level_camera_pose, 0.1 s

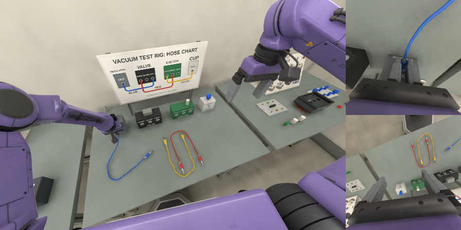R 241 263 304, 0 100 0, -98 0 -18, 94. L -349 638 385, -9 95 28, -95 1 -32, 16. Base. Head -10 50. Camera 697, 0 77 64, 100 0 0
R560566326500600500402500482094 L413659346491595528405501468016 B500500500 E500500

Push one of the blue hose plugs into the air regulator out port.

L413660346491595528405501468040
